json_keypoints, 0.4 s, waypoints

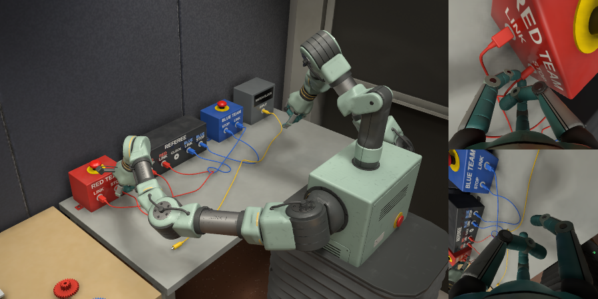R 501 -336 172, 50 0 -86, -86 0 -50, 33, tips 0 28 102, 20 11 146, -19 12 147. L 736 264 56, 49 0 -87, 87 -1 49, 20, tips 0 -28 101, 8 -9 147, -10 -9 148. Base. Camera -410 988 1027, 58 -62 -53, -73 -68 1
{"right": {"points": [440.9, -335.2, 275.4, 524.3, -335.6, 185.1, 478.3, -335.7, 158.3], "thumb": [0.0, 28.1, 102.1], "index": [20.1, 11.2, 146.3], "middle": [-19.4, 11.7, 146.7]}, "left": {"points": [677.5, 263.1, 160.6, 753.3, 263.4, 65.4, 718.2, 263.7, 45.9], "thumb": [0.0, -28.4, 101.0], "index": [8.3, -8.5, 147.5], "middle": [-10.4, -9.2, 147.9]}, "base": [0.0, 0.0, 0.000]}

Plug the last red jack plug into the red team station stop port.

{"right": {"points": [443.7, -335.1, 273.8, 526.8, -335.5, 183.3, 481.0, -335.5, 156.7], "thumb": [0.0, 28.0, 102.1], "index": [19.1, 10.6, 145.4], "middle": [-19.2, 12.0, 146.4]}, "left": {"points": [680.7, 263.1, 159.6, 753.1, 263.4, 62.9, 728.5, 263.4, 48.6], "thumb": [0.0, -28.3, 100.9], "index": [2.6, 6.9, 142.6], "middle": [-2.6, 2.7, 144.5]}, "base": [0.3, 0.0, 0.000]}
